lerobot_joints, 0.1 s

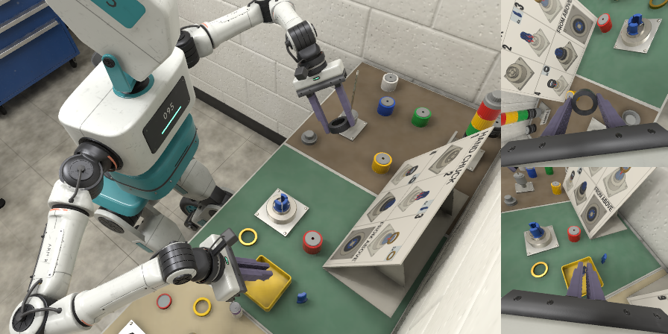R joints 65 73 -52 117 -89 67 -1, 496 -244 94, 45 43 -79, 68 -73 -1, 9. L joints 96 56 -76 111 -98 76 158, 546 196 151, 52 -24 -82, -85 -26 -46, 58. Torso joints 231. Camera 661 -535 970, -29 51 -81, 92 39 -8
{"right_j1.pos": 64.5, "right_j2.pos": 72.5, "right_j3.pos": -51.9, "right_j4.pos": 117.2, "right_j5.pos": -89.5, "right_j6.pos": 67.4, "right_j7.pos": -1.1, "right_grip.pos": 7, "left_j1.pos": 95.9, "left_j2.pos": 56.0, "left_j3.pos": -76.3, "left_j4.pos": 111.0, "left_j5.pos": -98.1, "left_j6.pos": 76.2, "left_j7.pos": 158.1, "left_grip.pos": 46, "t1.pos": 230.7}

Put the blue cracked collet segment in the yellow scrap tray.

{"right_j1.pos": 63.8, "right_j2.pos": 72.8, "right_j3.pos": -52.2, "right_j4.pos": 117.5, "right_j5.pos": -90.1, "right_j6.pos": 66.6, "right_j7.pos": -1.2, "right_grip.pos": 5, "left_j1.pos": 95.9, "left_j2.pos": 56.0, "left_j3.pos": -76.2, "left_j4.pos": 111.0, "left_j5.pos": -98.1, "left_j6.pos": 76.2, "left_j7.pos": 158.1, "left_grip.pos": 38, "t1.pos": 230.7}
